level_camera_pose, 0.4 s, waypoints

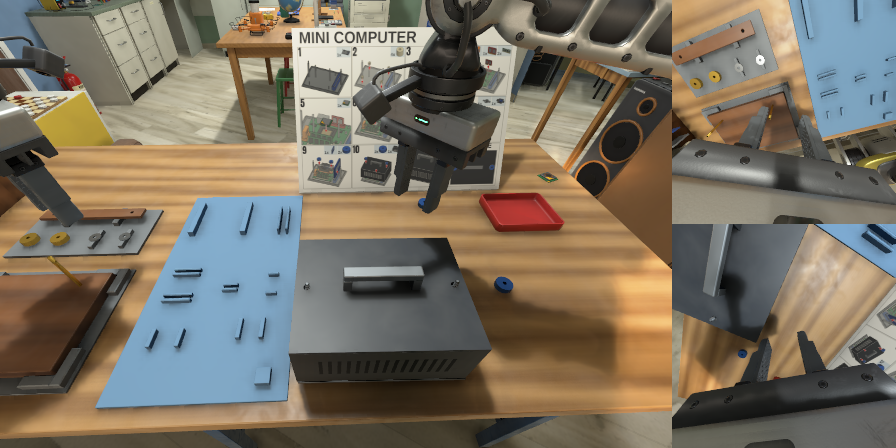R 106 235 295, 0 100 -1, -65 1 76, 38. L -334 223 257, 0 100 0, 87 0 -49, 44. Base. Head -6 45. Camera 370, 0 70 71, 100 0 0
R526559324500600499435501576038 L416556314500600500587500451044 B500500500 E500500

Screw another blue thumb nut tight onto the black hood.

R535568341500600500408500540038
